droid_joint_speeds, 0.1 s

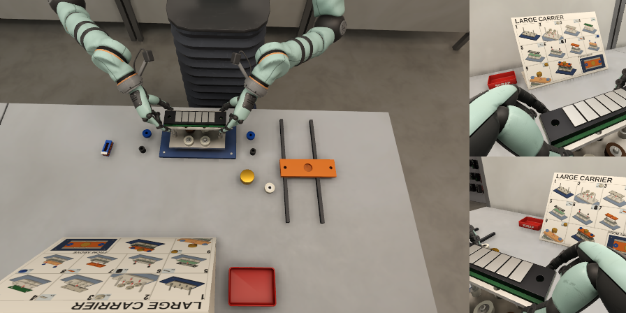R joints 13 43 -30 114 56 -54 72, 428 -128 138, 0 65 -76, 100 0 1, 35, tips 12 6 105, 13 70 105, 5 38 52. L joints 17 23 -34 112 42 -66 80, 429 20 139, 0 -65 -76, -100 0 0, 35, tips 12 -6 105, 12 -70 106, 5 -38 53. Torso joints 398. Base. Camera 814 40 792, -39 2 -92, -1 100 3

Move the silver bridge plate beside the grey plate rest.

[0.17, -0.32, -0.11, 0.07, -0.24, -0.38, 0.36, 0.75, 0.000, 0.000, 0.000, 0.000, 0.000, 0.000, 0.000, 0.000, 0.000, -0.06, 0.35, 0.19, 0.24, 0.36, -0.03, -0.05, 0.75, 0.000, 0.000, 0.000, 0.000, 0.000, 0.000, 0.000, 0.000, 0.000, 0.000, 0.000, 0.000, 0.00]
